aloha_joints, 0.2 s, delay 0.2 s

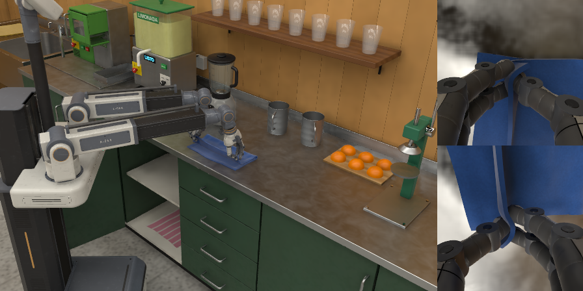R joints -19 92 274 3 -77 -25, 765 88 953, 23 14 -96, 69 67 26, 0, tips 0 -7 146, 12 4 148, -12 4 147. L joints 7 92 147 -12 -102 -144, 570 281 952, -18 18 -97, 71 70 0, 0, tips 0 6 146, 12 -4 147, -12 -5 147. Torso joints 655. Camera 628 -1809 2073, 2 87 -49, 100 -2 1
[0.117, 1.613, 0.147, -0.209, -1.772, -2.505, 0.00, 0.000, 0.006, 0.146, 0.012, -0.004, 0.147, -0.012, -0.005, 0.147, -0.328, 1.606, 0.274, 0.057, -1.335, -0.442, 0.00, 0.000, -0.007, 0.146, 0.012, 0.004, 0.148, -0.012, 0.004, 0.147, 0.655]

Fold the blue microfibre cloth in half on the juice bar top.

[0.116, 1.578, 0.137, -0.187, -1.724, -2.494, 0.00, 0.000, -0.018, 0.132, 0.012, 0.014, 0.137, -0.012, 0.014, 0.137, -0.325, 1.574, 0.271, 0.053, -1.316, -0.447, 0.00, 0.000, 0.017, 0.132, 0.012, -0.017, 0.136, -0.012, -0.015, 0.137, 0.655]
